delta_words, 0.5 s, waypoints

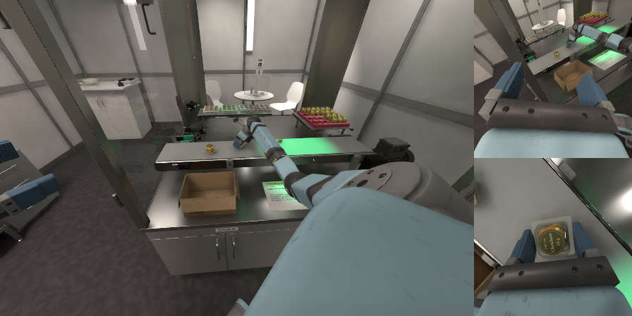R 13 472 847, -44 85 27, 53 0 85, 64. L -363 168 213, 39 7 92, 83 41 -38, 94. Camera 1318, 0 57 82, 100 0 0

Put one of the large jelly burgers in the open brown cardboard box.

R left 4 up 32 near 10 ccw 3 tipright 1 close 3
